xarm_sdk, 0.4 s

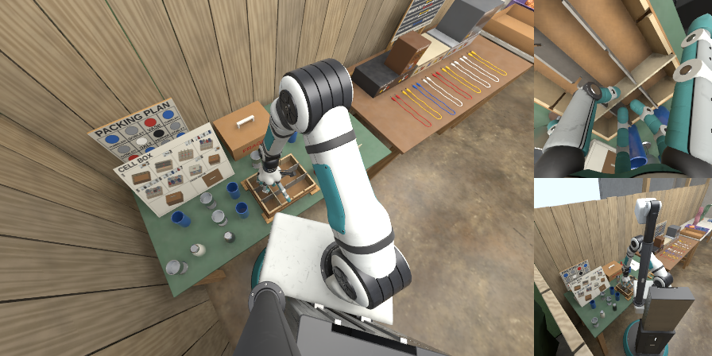R 366 278 87, -13 -4 -99, -67 74 6, 24, tips 0 -20 147, 111 -36 131, 12 16 147, -12 16 146, -109 -36 133. Base. Camera 2 204 965, 41 10 -90, 24 -97 0
arm.set_servo_cartesian([366.2, 278.3, 87.0, 176.7, -7.1, -137.4])
arm.set_gripper_position(129)
arm.move_thumb(0.0, -19.9, 146.7)
arm.move_index(110.9, -35.8, 131.1)
arm.move_middle(11.7, 16.0, 146.7)
arm.move_ring(-12.1, 16.2, 146.3)
arm.move_little(-109.2, -35.6, 132.5)
base.move(0.0, 0.0, 0.0)

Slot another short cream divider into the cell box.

arm.set_servo_cartesian([367.7, 276.4, 100.8, 177.1, -6.5, -138.4])
arm.set_gripper_position(128)
arm.move_thumb(0.0, -19.6, 146.9)
arm.move_index(113.0, -36.6, 129.0)
arm.move_middle(11.7, 15.8, 146.7)
arm.move_ring(-12.1, 15.8, 146.3)
arm.move_little(-113.2, -36.6, 128.6)
